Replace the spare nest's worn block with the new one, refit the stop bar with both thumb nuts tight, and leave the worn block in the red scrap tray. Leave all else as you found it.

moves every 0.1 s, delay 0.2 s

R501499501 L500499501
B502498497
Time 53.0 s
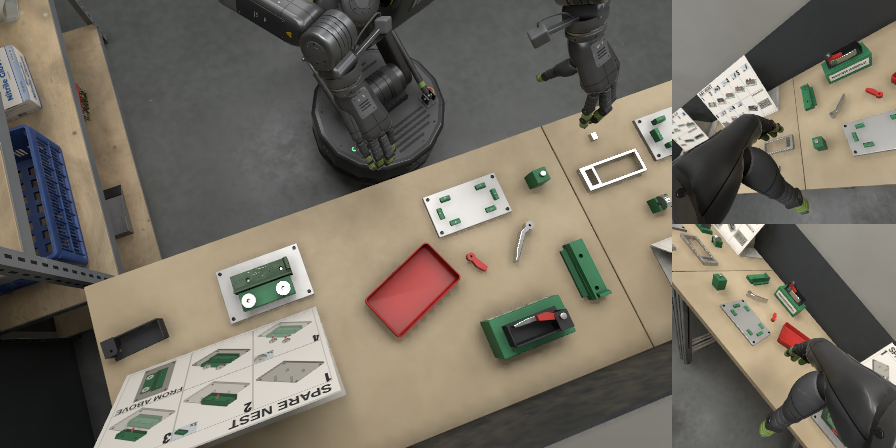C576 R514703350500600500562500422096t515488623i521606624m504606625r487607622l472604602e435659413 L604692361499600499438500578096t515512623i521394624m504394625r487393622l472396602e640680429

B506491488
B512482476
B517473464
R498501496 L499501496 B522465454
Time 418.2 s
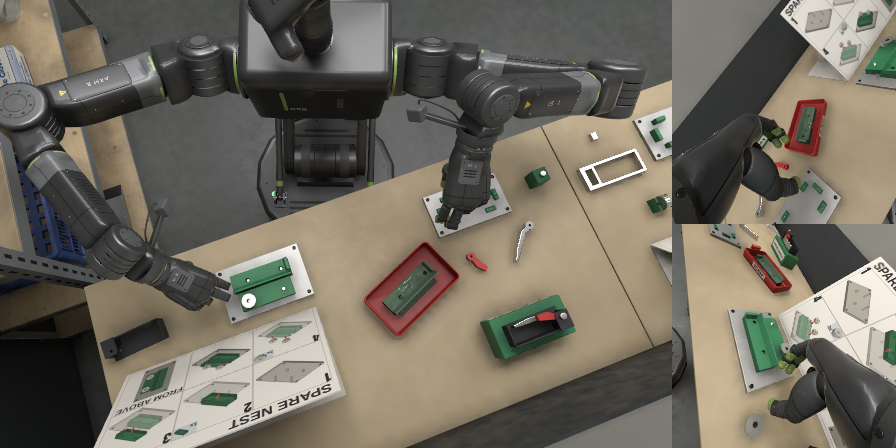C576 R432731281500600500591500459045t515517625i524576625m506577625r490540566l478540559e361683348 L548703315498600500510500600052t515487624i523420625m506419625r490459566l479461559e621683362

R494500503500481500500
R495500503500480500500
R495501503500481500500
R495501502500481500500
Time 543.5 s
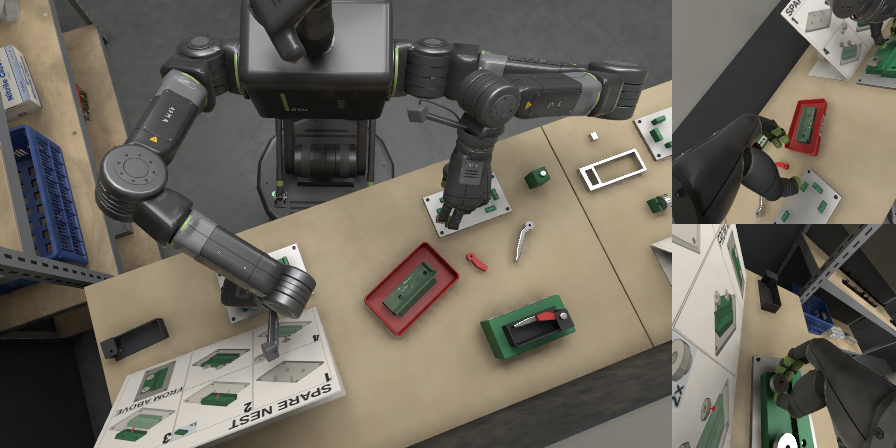C576 R452737271500600500401500516021t509527624i523565625m505562625r490543556l478542551e417667312 L548703315498600500510500600052t515487624i523420625m506419625r490459566l479461559e621683361

Rt504493500i500508500m500509500r500500503l500499503
Rt505493500i500506500m501510500r500499504
Rt504496500i500502500m501511501r500498507l501498506
Rt502500500m501509501
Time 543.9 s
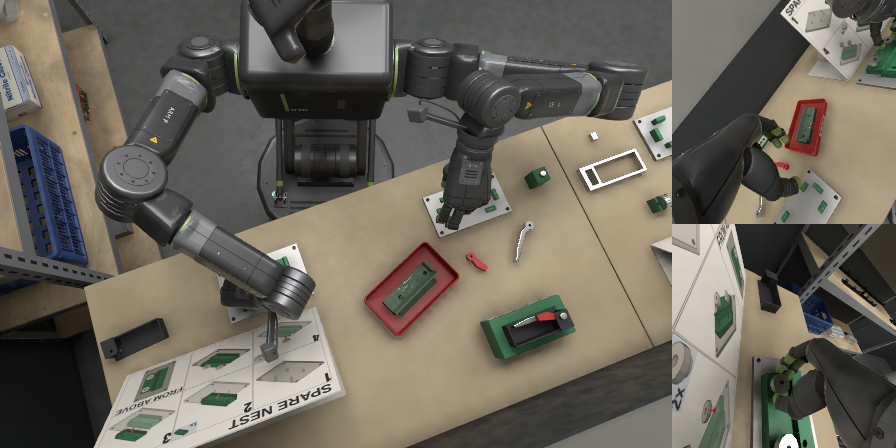C576 R452737271500600500401500516029t511524624i523570625m505566624r490543557l478541552e417667312 L548703315498600500510500600052t515487624i523420625m506419625r490459566l479461559e621683361

R499499502500496500500m501508502r500501503l500500503
R499498503500489500500m500507502r500500502l500500502
R499497503500478500500t500501500r500500502l500500502
R499498502500468499500r500499502e487489508
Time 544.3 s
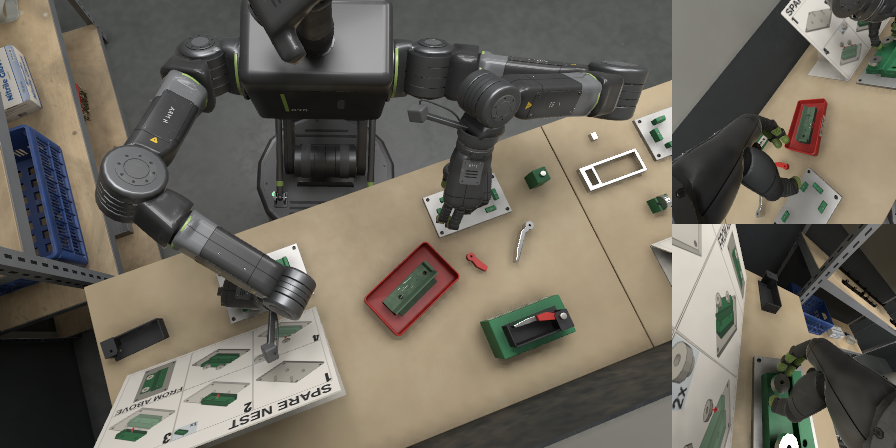C576 R452737271500600500401500513037t515521624i523572625m507573625r490541563l479540558e417667312 L548703315498600500510500600052t515487624i523420625m506419625r490459566l479461559e621683361

R499498501500461499500m500501501
R500498501500458500500m500496500
R500500501500459500500m500495499
R500499500500459500500m500496499e471496514
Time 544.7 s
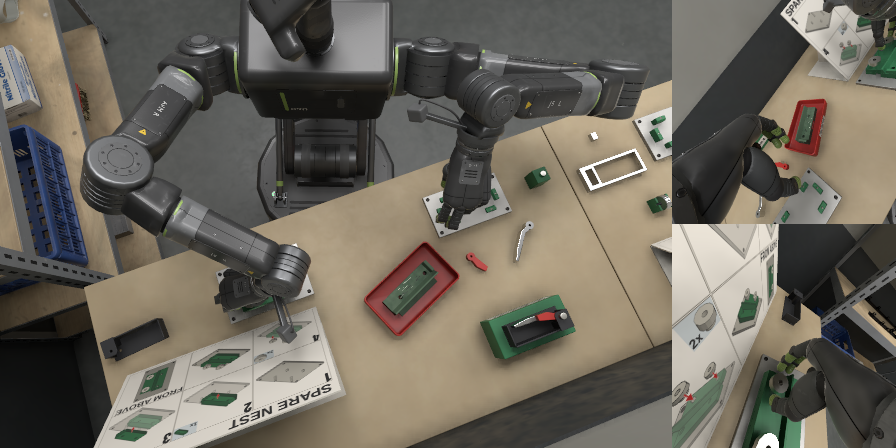C576 R452736272500600500405501468038t515521624i523572625m507578626r490540566l479539559e409663316 L548703315498600500510500600052t515487624i523420625m506419625r490459566l479461559e621683362

R499500501500463500500
R499500502499471500500m500499500
R499500502499482499500
R499500502500492499500
